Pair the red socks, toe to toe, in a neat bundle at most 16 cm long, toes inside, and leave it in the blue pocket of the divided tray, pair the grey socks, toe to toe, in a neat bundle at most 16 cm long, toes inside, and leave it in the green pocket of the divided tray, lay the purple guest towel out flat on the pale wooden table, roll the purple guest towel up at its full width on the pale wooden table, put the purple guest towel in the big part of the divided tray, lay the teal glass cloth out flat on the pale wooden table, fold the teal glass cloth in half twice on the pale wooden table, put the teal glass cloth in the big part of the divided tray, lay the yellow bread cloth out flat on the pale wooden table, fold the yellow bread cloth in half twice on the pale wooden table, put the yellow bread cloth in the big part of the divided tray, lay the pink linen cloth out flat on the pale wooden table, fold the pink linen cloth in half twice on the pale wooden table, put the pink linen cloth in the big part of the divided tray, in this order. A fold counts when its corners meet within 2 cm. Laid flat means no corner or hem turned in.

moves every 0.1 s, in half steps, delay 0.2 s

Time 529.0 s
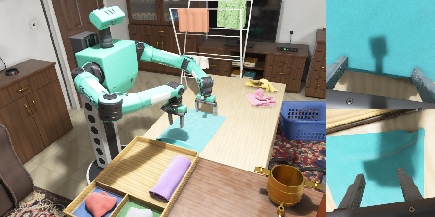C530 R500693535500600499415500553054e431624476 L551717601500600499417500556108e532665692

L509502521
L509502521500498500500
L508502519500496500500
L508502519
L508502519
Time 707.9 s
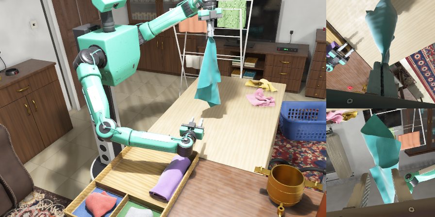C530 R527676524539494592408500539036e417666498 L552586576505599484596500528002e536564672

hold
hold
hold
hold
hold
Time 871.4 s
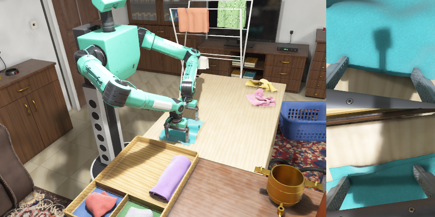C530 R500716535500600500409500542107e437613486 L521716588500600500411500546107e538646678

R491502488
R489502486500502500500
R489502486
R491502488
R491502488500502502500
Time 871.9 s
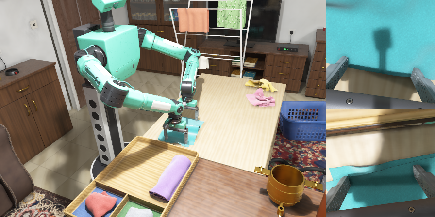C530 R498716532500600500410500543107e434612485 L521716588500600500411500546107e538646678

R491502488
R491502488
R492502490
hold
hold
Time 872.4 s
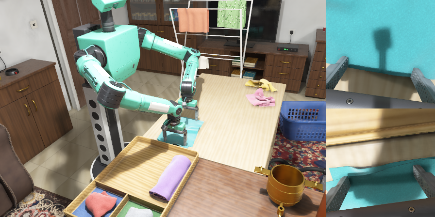C530 R496716529500600500410500543107e432612483 L521716588500600500411500546107e538646678

hold
R502502500 L505504503
R513502501 L515504505
R523502501 L526504505
R527502502 L530504506
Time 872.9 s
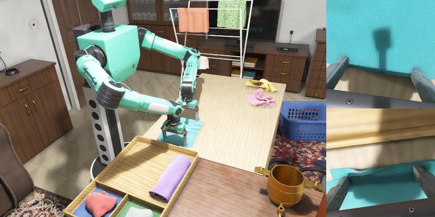C530 R497716528500600500410500543107e432613484 L522716588500600500411500546107e538646678

R528502504 L530504506
R528502504 L530504506
R528502504 L530502506
R528502504 L528504506
R528502504 L528504506
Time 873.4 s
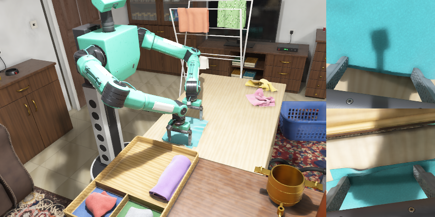C530 R504716529500600500410500544107e437614487 L529716589500600500411500546107e538645680

R526502505 L528502506
R526502505500502500500 L529504504
R528502504 L529504504
R528502504 L528502504
R528502504 L530504506
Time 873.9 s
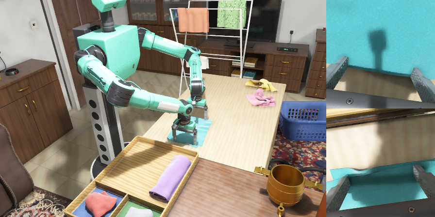C530 R512716530500600500410500544107e442615490 L536716589500600500411500546107e539644680

R528502504 L528504506
R528502504 L528502506
R527502502 L528502504
R528502504 L528504504
R521502504 L523504503
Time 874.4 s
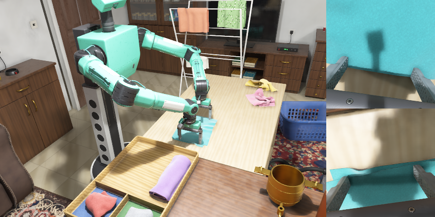C530 R519716530500600500410500544107e447616493 L543716590500600500411500546107e539643681

hold
hold
hold
R500484500500498500496 L499484504500498498496
R500466500500496500490 L499464504500496498490
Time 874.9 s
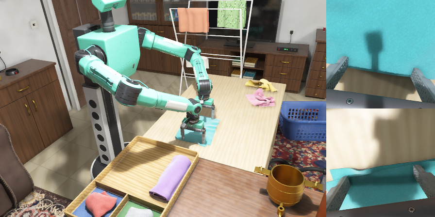C530 R522716530500600500410500544107e448617495 L546716590500600500411500546107e539643681

R502454502500484500500 L500454500500484500500
R502454502500472500497 L503458497500472500497
R506460501500464500500 L509464494500464500500
R510466498500464500495 L516468488500462500495
R516470497500462500500 L521470485500462500500
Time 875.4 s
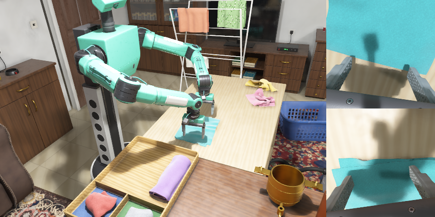C530 R523707530500600500404500528094e447612493 L547707590501600500404501530094e540640682

R522476495500464500494 L523474485500462500494
R523480495500464500500 L525478482500462500500
R524480497500464500495 L529482482500462500495e502492471
R524484497500462500500 L528486480500462500500
R524490497500462500495 L524488480500462498496
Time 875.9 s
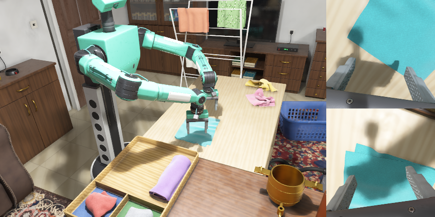C530 R528701529500600500400500495078e450610495 L554701585500600500400500495078e541638677

R520496498500464500500 L521494481500464498500
R518496500500464500497 L519498486500462500496
R518498500500462498500 L516500486500462500500
R518498500500462498496 L516498488500462500497
R518500500500462500500 L514498487500464498500
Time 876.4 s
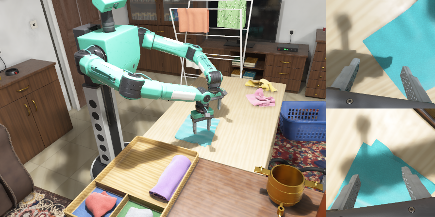C530 R535700528500600500408500462070e453611498 L560700580500600500408500462070e540639671

R518500500500462500497 L513500485500462500496
R518502498500462500500 L511502485500462500500
R518502498500464500496e519506521 L511502485500462500497e497500474
R518504500500464500500 L509504486500462498500
R519504502500462498497 L510504488500462498496
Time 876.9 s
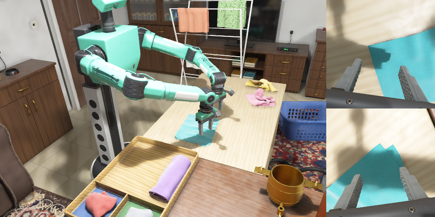C530 R540700527500600500426500433059e456613501 L563701576500600501426500433060e539639666

R519508502500462498500 L510506488500462500500
R518508500500464500500 L510508488500464500500
R515510501500470500500 L508510490500470500500
R511506502500478500500 L505508495500480500500
R505502503 L500502498500490498500
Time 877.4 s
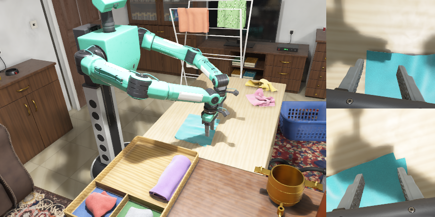C530 R545703527500600501451500413056e460616506 L566703573500600501451501413056e538641661

R500498500500496498503 L498498500500496498503
hold
R498498500500500500496 L498498502500500500496
hold
hold
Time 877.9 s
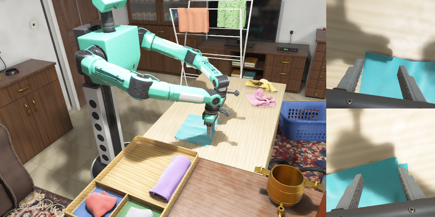C530 R546703527500600500455501410055e461616506 L566704573501600501455501411055e537641661

R496498501
L498498500
hold
R498500500498500500497 L498500498500500500497
R500512500 L499510494
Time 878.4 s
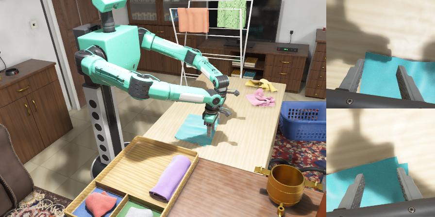C530 R546703528500600501455501411054e461616506 L566704573500600501455501411055e537642661

R500526500500498500494 L497524488498502500494
R500540498500496498500 L497538484498504500500
R502546498500494498500 L498546482
R502538498 L497540488
R498528500 L497530497
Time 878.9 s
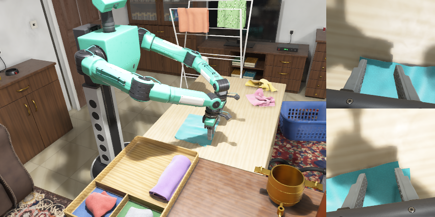C530 R547711527500600500458500409047e462621508 L566711569500600500454500411046e535645656

R496514501 L498516500
R495508503 L497508503
L498502500
L498500500
hold
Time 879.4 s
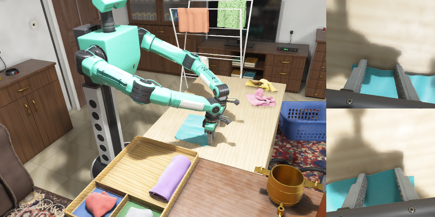C530 R546716527501600500458500409047e462624509 L566716569500600500454500411046e534647655

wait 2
R498498500 L497498503
R500500498 L497500503
R500502500 L497504503
R500504500 L497504503
R498504500 L497504503
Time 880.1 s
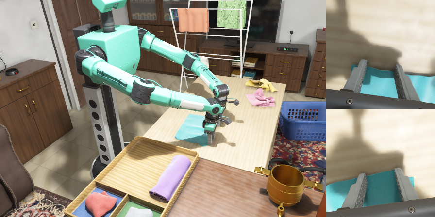C530 R547716527501600500458500409047e462624510 L566716569500600500454500411046e534647655

L498504502500502500500
R498504500500500500490 L498504500500502500490
L498504502500500500490
L498504502
hold
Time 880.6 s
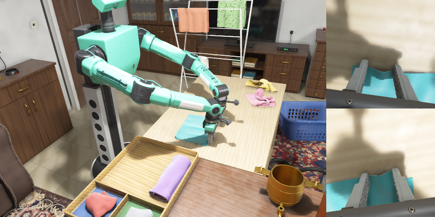C530 R547716527501600500458501409037e462625510 L566716569500600500453500412036e533647655

R498502498498500500490 L498504502500500500490
R498502498498500500490 L498502502500500500490
R498502498498500500503 L498504502500500500504
hold
R496502501498500500490 L498502502500500500490
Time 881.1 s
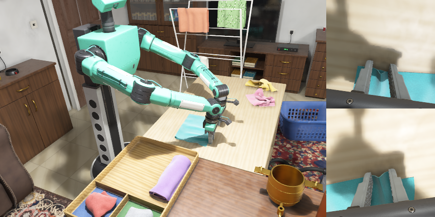C530 R547716527501600500458501409030e462625510 L566716569500600500453500412031e533647655

R496502501498500500490 L498502502500500500490
hold
hold
R497504497500500500490 L499504504500500500490
R497502497500500500490 L501504504500500500490
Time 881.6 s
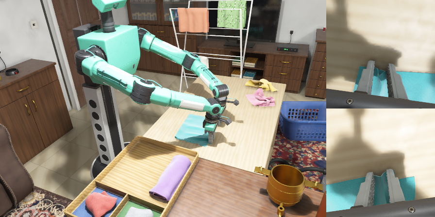C530 R547716527501600500458500409021e462625510 L566716568500600499453499412021e533647655

R497502495498500500504 L501504504502500500497
L498502502502500500504
R498504500498500500492 L498502502500500498493
L498504502500500498492
R496502501 L498504502500500500500
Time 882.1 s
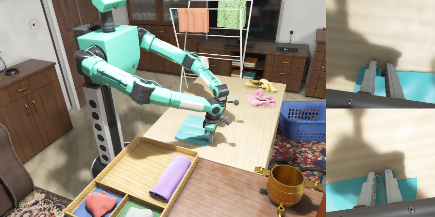C530 R547716527501600500458500409011e462625510 L566716569500600499453500412009e533647655

R496502499500500500503 L498502502500500500504
R498502498500500500495 L498502502500500500495
R498502498
L499504504
L501504506
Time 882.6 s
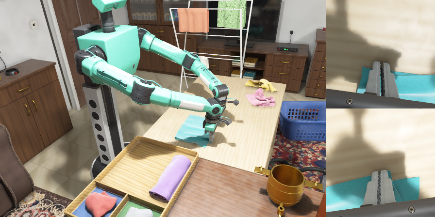C530 R547716527501600501458501409002e462625510 L566716568500600499453499412001e533647655

hold
R495504497
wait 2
R498494498 L499494504
R498482500 L497484503504498499500
R497466503498500502500 L494468501
R495454503499500504500 L492454502504500501500
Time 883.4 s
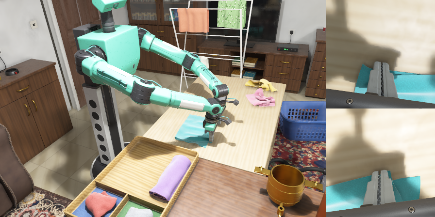C530 R547715527501600501458501409002e462624510 L565716568500600500453500412001e534647655

R491448506501498506500 L489448506505500505500
R489448506501498506500 L488450509504500507500
R485450507502500508500 L488452509504500507500
R484454510504500507500 L488452511504500507500
R484462510504500507500 L486458509503500505500
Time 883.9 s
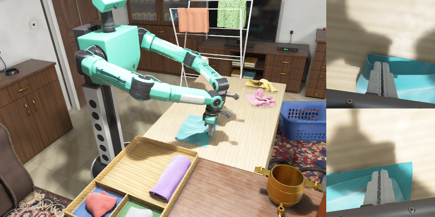C530 R545703529496600501459499409002e462617508 L563704569496600503454501411001e536643656

R485472507 L487470507503500503500
L493486504
R496494501 L497494503
hold
hold
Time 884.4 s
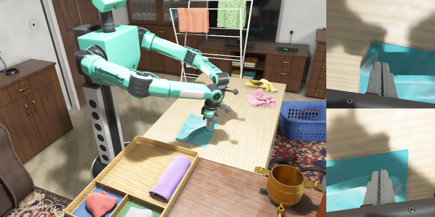C530 R543697530493600503459500409002e461614506 L561697570493600504454501411001e537641657

hold
hold
hold
R489484504 L489484504e504490501
R480468510500502498500 L480468510500500498500
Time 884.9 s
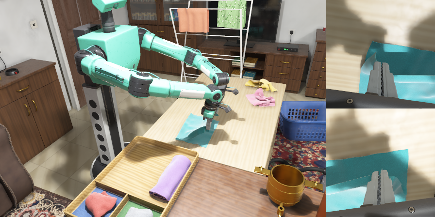C530 R543697530493600503459500409002e461614506 L561697571493600504454501411001e537641657

R467448519499502496500 L467448517497500497500
R455436528499502496500 L456438524497500495500
R448436534499502496500 L447436528497500495500
R444444534499504496500e470456474 L443444531497502495500
R439450538499502496500e470460476 L439450531e508490535
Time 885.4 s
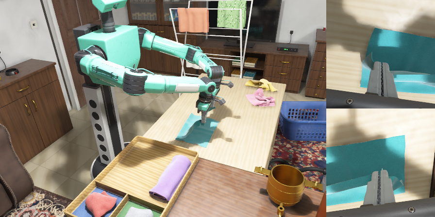C530 R534685535496600502457500410002e454605499 L552685575497600502454500411001e540638665

R435452540499500496500 L438456536500500498500
R433456543499500496500 L432458537499500496500
R431468541497500497500 L425468541497500497500
R429476540497500497500 L425476541497500497500e507482533
R423484541497500495500 L425486543497500497500e509474533
